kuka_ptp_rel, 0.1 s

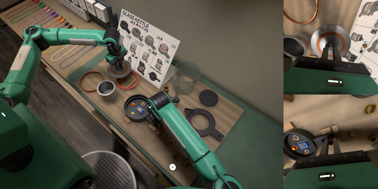R joints 77 42 -81 117 -98 94 -95, 497 -149 69, 0 1 -100, -18 -98 -1, 17. L joints 92 44 -91 99 -89 90 -37, 603 218 117, 0 0 -100, 100 -4 0, 15. Torso joints 557. Base. Camera 217 -350 916, 35 37 -86, 66 -75 -6

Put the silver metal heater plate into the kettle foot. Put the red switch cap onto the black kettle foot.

R: GRIP(0.0)
L: GRIP(0.3)
